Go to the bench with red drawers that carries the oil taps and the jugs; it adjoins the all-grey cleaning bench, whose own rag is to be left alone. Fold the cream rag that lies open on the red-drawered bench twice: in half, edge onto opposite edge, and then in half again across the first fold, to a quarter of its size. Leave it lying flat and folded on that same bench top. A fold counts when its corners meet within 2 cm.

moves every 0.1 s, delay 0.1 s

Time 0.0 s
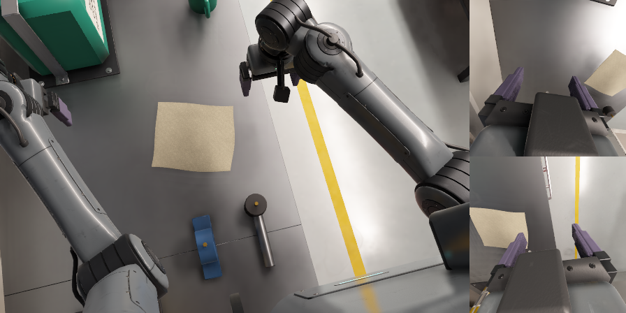C574 R524691344500600499597500523094e585640278 L412685319500600500597500523094e468641249

hold
R500497500 L500497500
R500490500e500491500 L500490500e500491500
R500482500e500482500 L500482500e500482500
R500477501e500478500 L499477501e500478500
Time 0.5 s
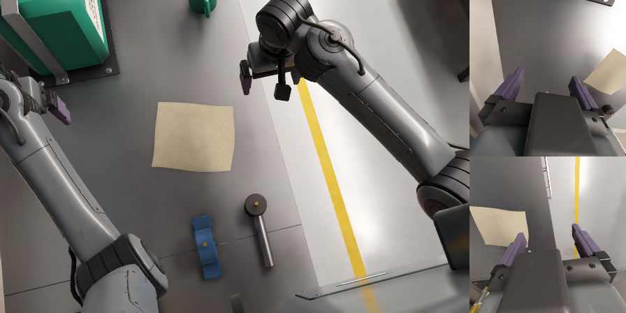C574 R524686344500600499597500523094e585636278 L412680319500600500597500523094e468637249

R500476500e500479500 L500476500e500479500
R500478500e500480500 L500478500e500480500
R500483500e500480500 L500483500e500481500
R500490500e500484500 L500491500e501484499
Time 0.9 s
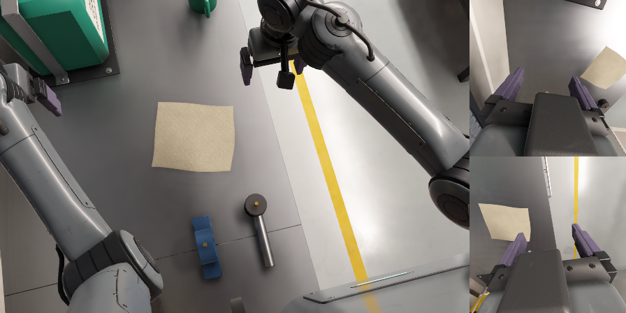C574 R524677344500600499597500523094e585627278 L412671320500600500597500523094e468628249

R500497500
hold
hold
hold
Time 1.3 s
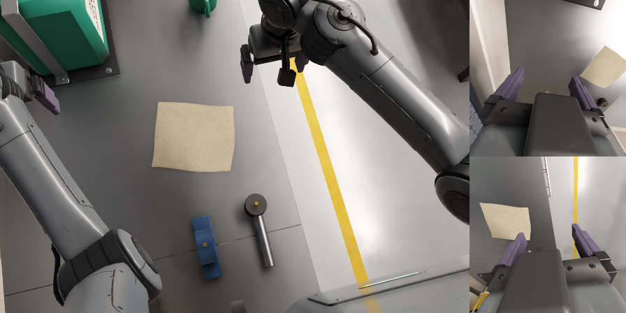C574 R524676344500600499597500523094e585625278 L412670319500600500597500523094e468626249

R500501500500500500497 L502500500500500500497
R503506499500502500500 L510507500500498500500
R507512498499503500492 L519515501499497499492
R510515497498504500500 L526518502499496499500
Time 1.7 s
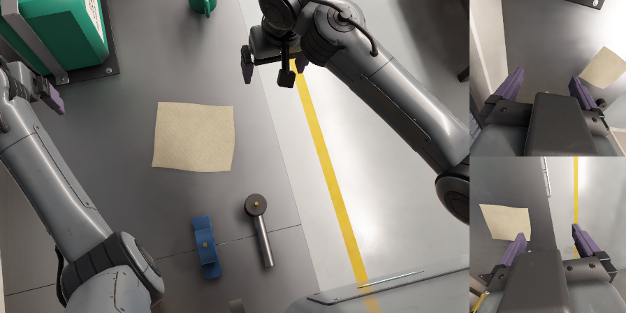C574 R525679344500600499598500521086e586625277 L417674320500600499597500525086e470627248

R509514498499505500495 L529517502499495500495
R510514497499505500500 L533517501499494499500
R512513496498506500494 L536517501499494499494
R512512497498507500500 L539516503498494499500
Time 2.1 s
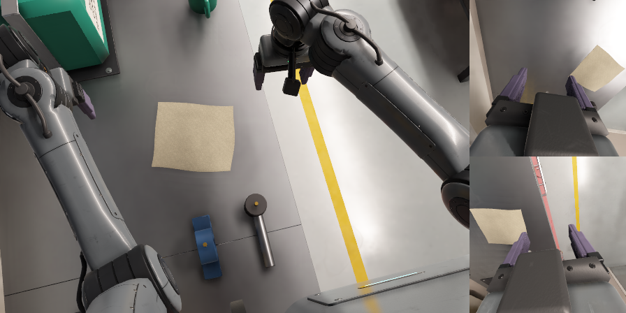C574 R530685342500600496599500513075e588627275 L431681320501600498594500534075e476629243

R512512496498507501493 L540515503498494499493
R513512496498507501500 L542515503499493499500
R515511496498507500494 L544515502498493499494
R515510496498507500500 L546513503498493498500
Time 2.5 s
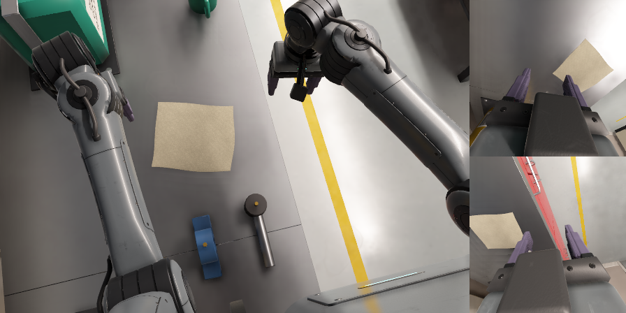C574 R536690341499600493600501502062e590628272 L450688322503600495590500543062e481630240

R514510496499507500493 L545512503499492498493
R514509496498508500500 L545512502498492499500
R515509496498508500494 L544511502498492499494
R513508497498508500500 L542509503498492498500
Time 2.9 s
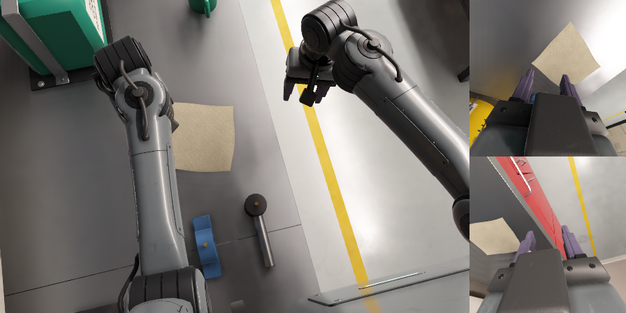C574 R542694339497600490599502490049e592629268 L470694323505600493584499554049e486630240

R513508496497508500495 L541510502498492498495
R512507496497508500500 L539509503498492499500
R512507496498509500495 L537508502498491499496
R510506497498509500500 L535506502498491498500
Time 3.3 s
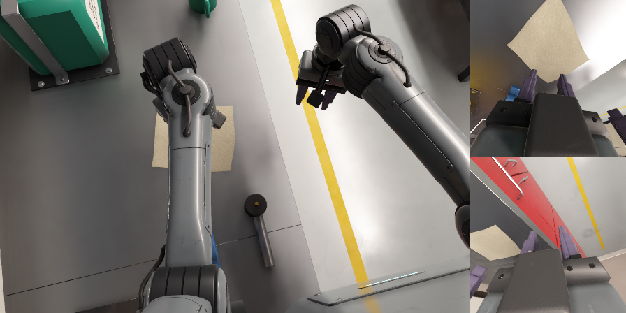C574 R548698338496599487597501476039e592629265 L488698324508599491576500565040e492629241

R509505497498509500497 L532505501498491498496
R508503497498509500500 L527504502498491499500
R507502497497509500500 L522503501498492499500
R503501499 L513501500499495499500
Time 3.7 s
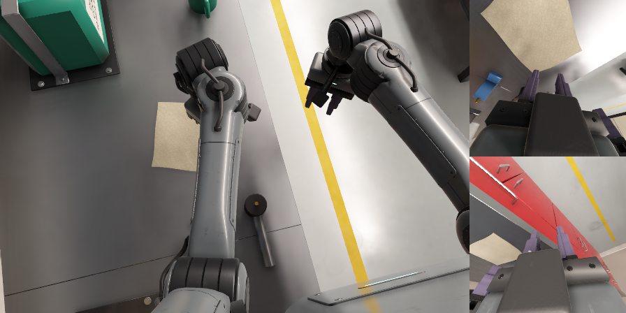C574 R551699336494599484594500465036e592629264 L500700324512599489568500574036e496629243

L504500500
hold
hold
hold
B501498504
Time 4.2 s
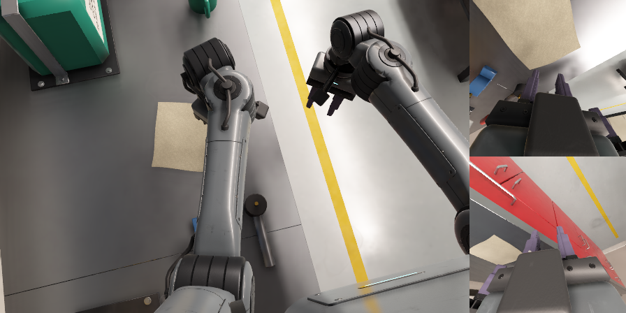C574 R552700336493598483593500462036e591629264 L502700324513599489565500576036e498628244

B503495511
B506491519
B508488527
B510484534
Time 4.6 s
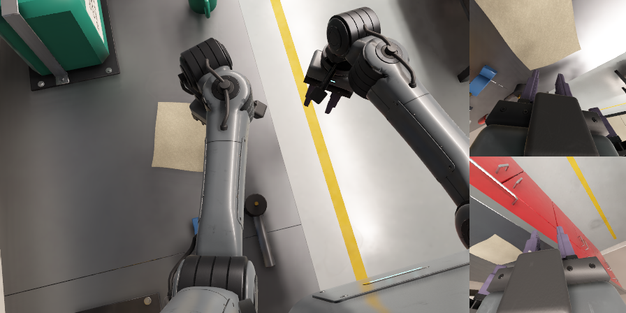C574 R550700338494598483594500465036e592629267 L500700324513599489563500578036e499628244

B512481541
B514479548
B516476554
L499500500 B518473559
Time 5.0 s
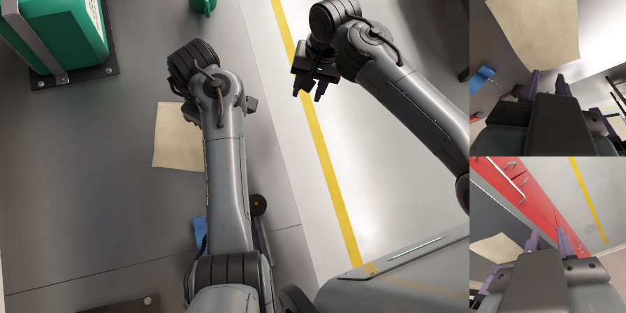C574 R542700345497598483598500479036e594629284 L495700325514599491551500586036e507628245

B520471564
B521470569
B522468573
B524466576
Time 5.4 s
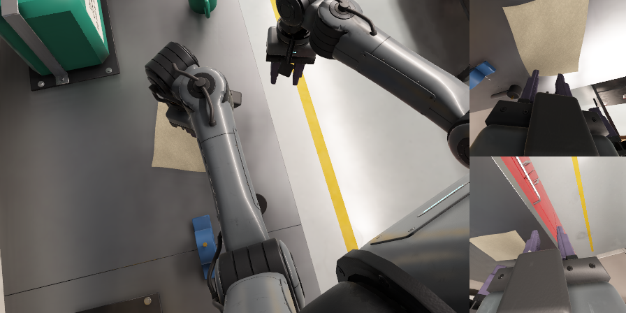C574 R529700354500598482600500500036e593629305 L487700324516599494532500595036e515628249

B525465578
B525465579
B525465580
B525465580
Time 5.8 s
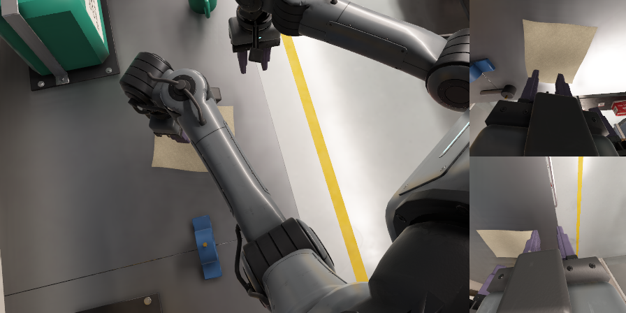C574 R511700361505598483597500524036e585629329 L478700321517599499508500600036e524628255

B525465580
B524465579
B523467576
B523468573
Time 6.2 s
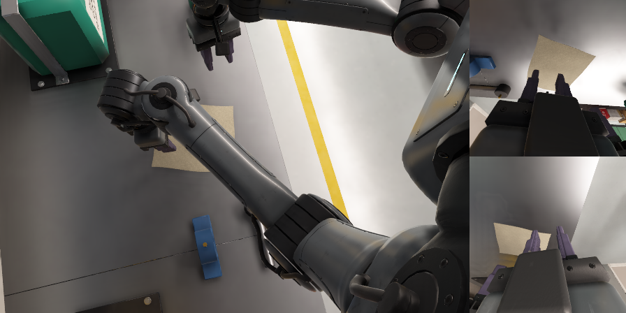C574 R493700362509598485588500548036e572629349 L470700316517599503483500599036e531628263

B522469569
B520471565
B518474560
B516476554
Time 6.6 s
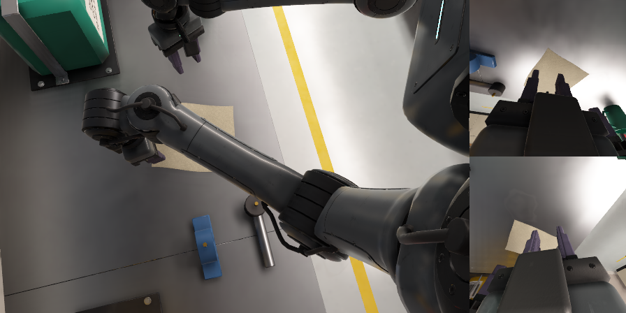C574 R476700360512598487576500565036e557629364 L464700311516599506463500593036e535628271

B514478548
B512481542
B510484535
B508488527
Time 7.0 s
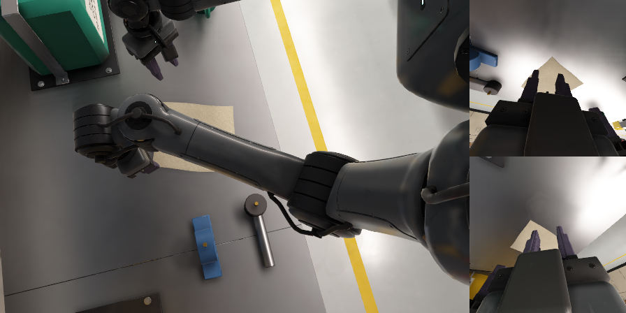C574 R466700357514598489566500575036e547629372 L461700306515599508450500586036e536628277

B506491520
B504494512
B501498505
hold
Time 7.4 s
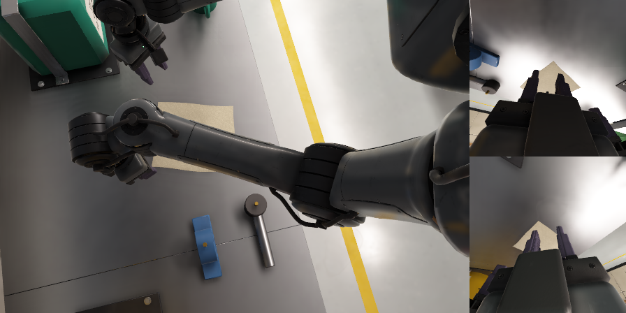C574 R462699355514598489562500579036e543629374 L460700304514599509445500584036e537628278

hold
hold
hold
hold
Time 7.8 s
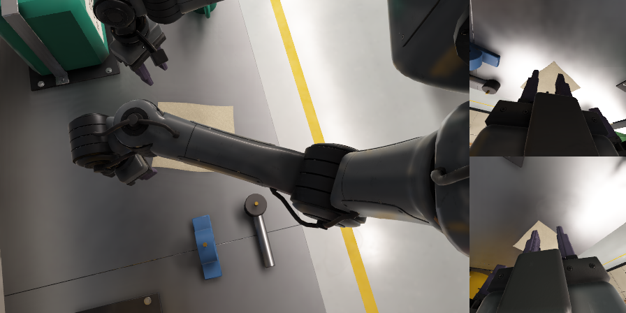C574 R462700355514598489562500579036e543629374 L460700304514599509445500584036e537628278

Le503501497
hold
Le504501496
hold
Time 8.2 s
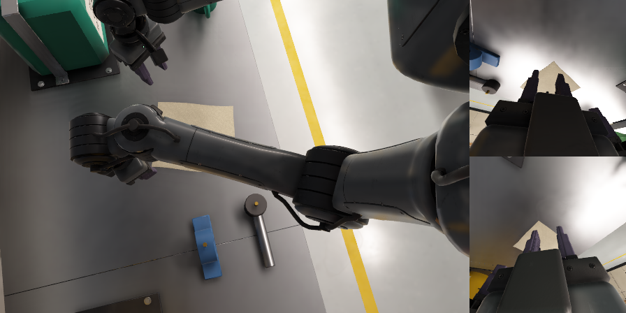C574 R463700355514598489562500579036e543629374 L460700304514599509445500584036e538629277

hold
hold
Le500501496
hold
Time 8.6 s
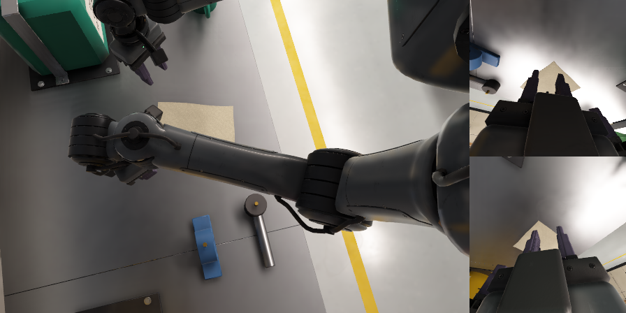C574 R462700355514598489562500579036e543629374 L460700304514599509445500584036e538629276

hold
Le495499498
hold
Le493499498
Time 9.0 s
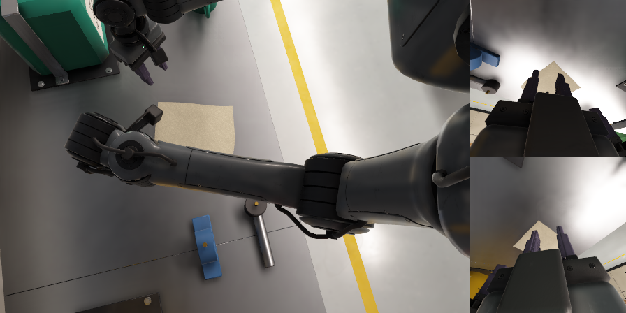C574 R463700355514598489562500579036e543629374 L460700304514599509445500584036e537629275

hold
hold
hold
Re496500503
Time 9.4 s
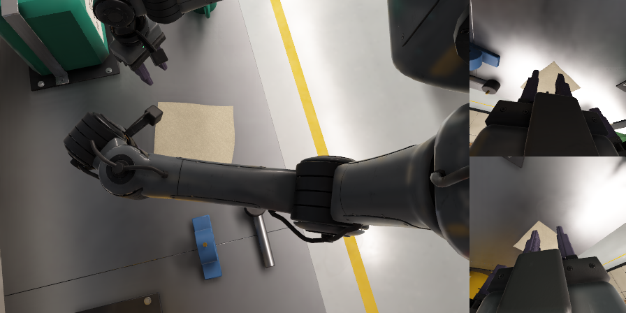C574 R463700355514598489562500579036e543629374 L460700304514599509445500584036e536629275

hold
Re493500503
hold
R500501499e493499502 L500501500
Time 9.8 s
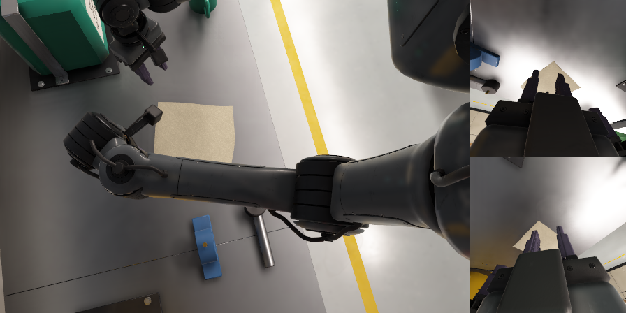C574 R462700355514598489562500579036e541629375 L460700304514599509445500584036e536629275

R501504497499500499500 L501503502501500499500
R501506496498500498500 L501506503501500498500
R502507493498500497500 L502508504501500497500
R502508492497500497500 L503509505502500497500
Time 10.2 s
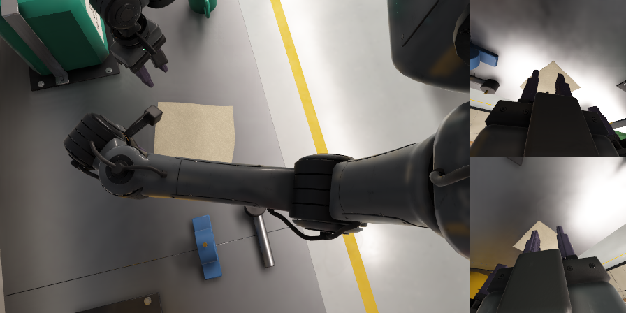C574 R463702354516598488562500579036e538629375 L461702305516598510445501584036e534628276

R502509491496500496500 L503509507503500496500
R503510491496500495500 L504510508504500494500
R503511490496500494500 L503510508505500494500
R503511489495500493500 L504511508505500493500
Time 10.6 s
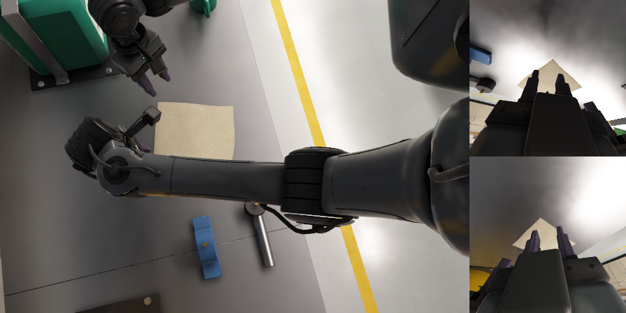C574 R464706349523596482561500579036e534627372 L462706308524596515445500584036e530627279

R503511489494500493500 L505511507505500493500e480494502
R503511490494500494500 L504511507505500493500
R503510490495501493500e479493502 L504511506505500492500
R503509491495500493500e476491504 L504510508505500492500
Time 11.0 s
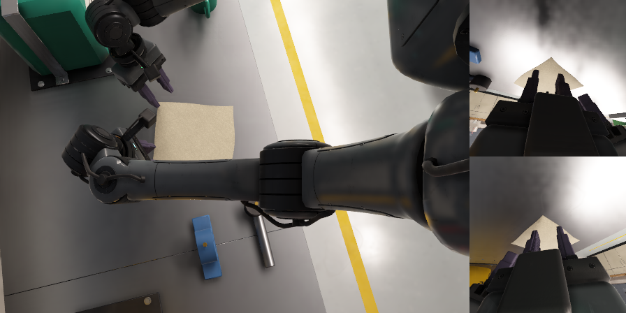C574 R466711344533591474562500579036e525624371 L464711311534591522445500584036e521624280

R502508493495500494500e478491504 L502508507504500494500
R503507492495500495500 L503507505504500495500
R503506494496500495500 L504506504503500495500
R501504495497500496500 L502504503502500496500
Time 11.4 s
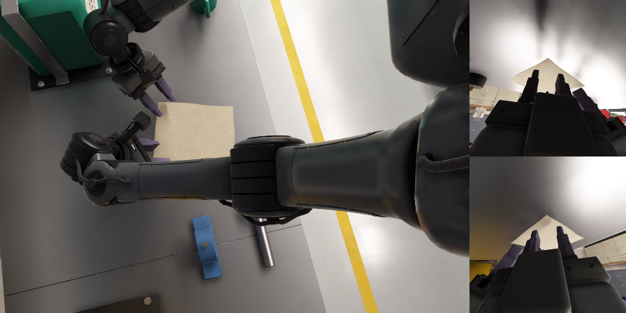C574 R467715341541585467562500579036e516620373 L466715314543586528445500584036e513621279

hold
hold
hold
hold
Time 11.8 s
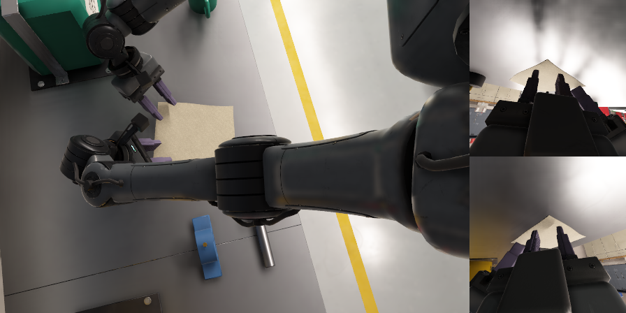C574 R467715340543583466562500579036e514619373 L466716315545584529445500584036e511620279

R501503500 L500503501
R502506499 L501506502
R501506499 L501506501
R499504500 L500504500
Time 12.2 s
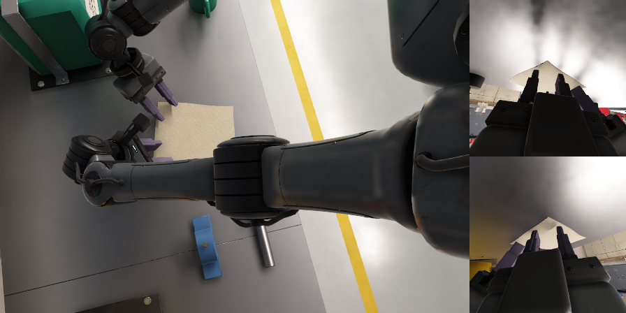C574 R468717340543583466562500579036e513619374 L466717315545584529445500584036e510619278

R499503500 L500503500
R500503500 L500503500
hold
hold
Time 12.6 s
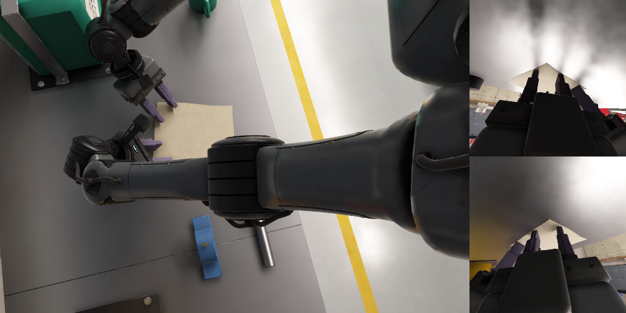C574 R467718340543583466562500579036e511618374 L466718315545584529445500584036e508618278

hold
R502503500500501500494 L501503500500499500494
R502503499500501500490 L501503501500499500490
L502503502500500500500
R502503498500500500490 L502503502500500500490
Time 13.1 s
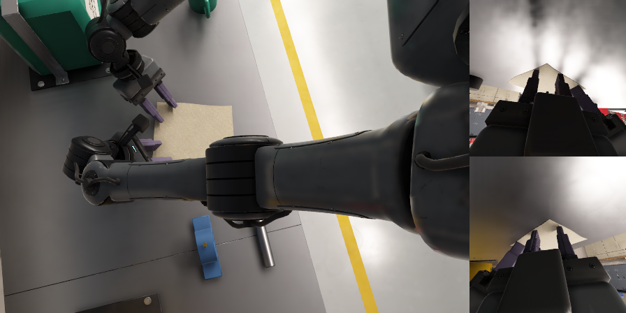C574 R467718340543583466562500578036e511618374 L466718316545584530445500584026e508618278

L503503501500500500495
R503503499500500500490 L503502501500500500490
R503503499500500500490 L504502501
R503503498500500500490 L503502502500500500497
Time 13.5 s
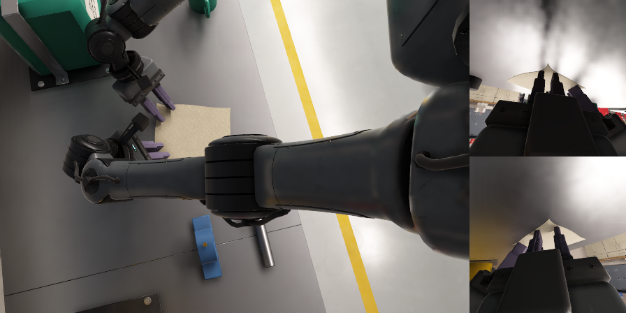C574 R467718339543583466562500579026e511618374 L466718316545584530445500584016e508618279

R503503497 L503502502
R503503498500500500491 L502503502500500500496
R503503498 L502502502
R503502498500501500497 L503502502500500500497
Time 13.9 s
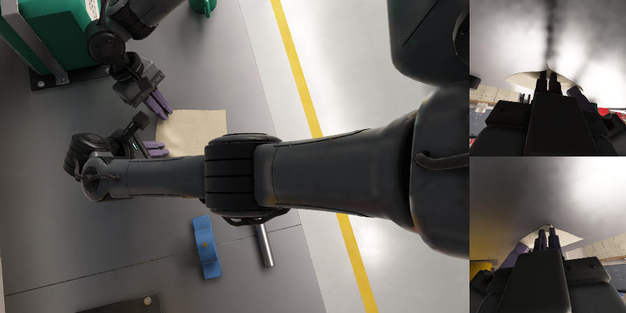C574 R467718338543583466562500579008e511617373 L466718317545584530445500584008e508618279

R503502497 L503502502
R503503498500500500500 L503502502
R502503498 L503502502
R502502497 L503502502
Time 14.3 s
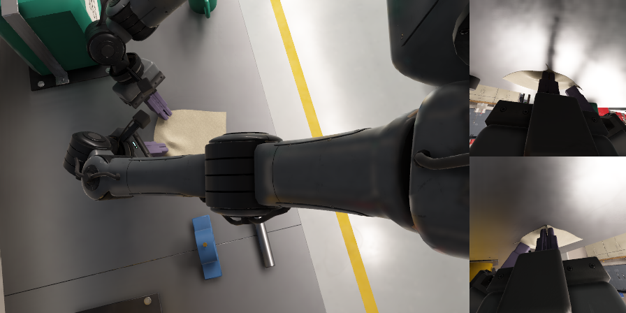C574 R467718338543583466562500578002e511617373 L466718317545584530445500584001e508618279

hold
hold
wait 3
Le496498498
Le491496495
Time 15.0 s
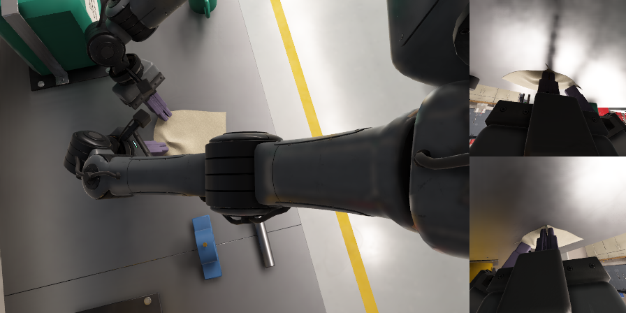C574 R467718337543583466562500578002e511617373 L466718318545584530445500584001e507618279

Le487494493
Le485492493
Le486492495
Re493497505
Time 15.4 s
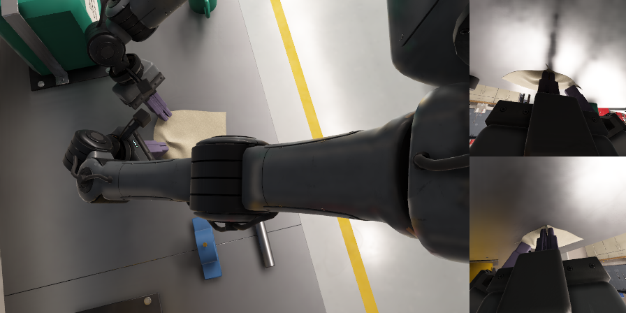C574 R467718337543583466562500578002e511617373 L466718318545584530445500584001e502615276

Re487494508
Re486492508
Re487491507 L502501500
R503499500500500501500 L502498500500499501500e502502498
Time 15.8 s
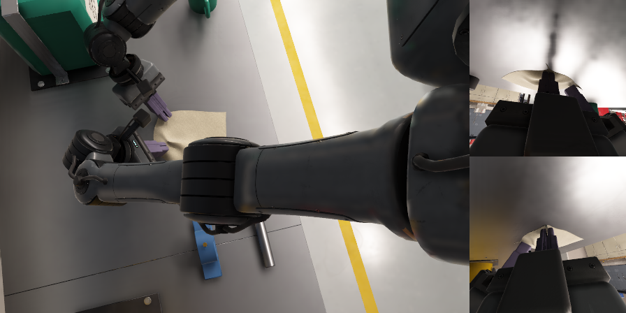C574 R467718337543583466562500578002e505614376 L466718318545584530445500584001e501615276

R504495500500500502500e510507504 L503495500500499502500e508506496
R506492500500500505500e522515503 L506492499500500505500e521514496
R505490500500500508500 L507489501500500508500e534520496
R509490499500500509500 L509489500501500509500e539521498
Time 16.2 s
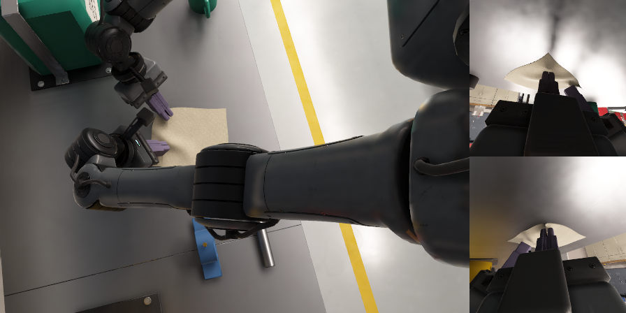C574 R468715337538586466562504578002e515620377 L467715318540587530445496583000e511620274

R509490499500500510500 L509491499501500510500e540519497
R509491500501500511500 L509492499500500511500
R509492500501500510500 L509492500500500510500
R506496500500500506500 L506495500501500506500
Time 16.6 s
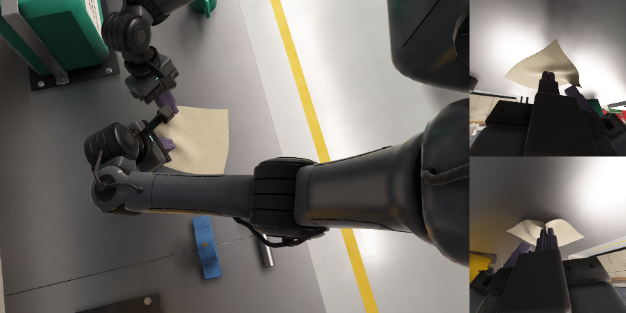C574 R472710337523592467560513579002e533628377 L471711318525592530446487583000e528628272

R501499500
L498500501
hold
hold
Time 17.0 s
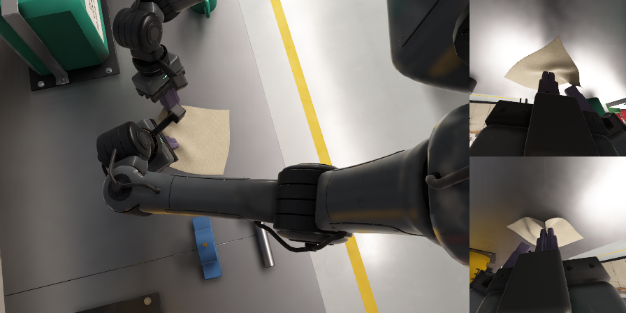C574 R473710337520592467560515579002e534628378 L472710318522592531447485583000e530628272

hold
hold
R500500500499500503500 L499500500499503500500
R500501500498499506500 L497500500499506499513
